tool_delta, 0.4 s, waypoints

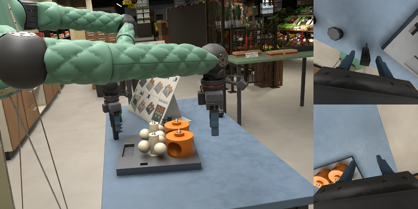R 149 337 884, 0 100 0, -10 0 -99, 62. L -228 471 1341, 0 100 0, 42 0 -91, 62. Base. Camera 1354, -2 27 96, 100 8 0

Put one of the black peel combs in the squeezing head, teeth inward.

R500500500 L500501500500500500450 B500500500
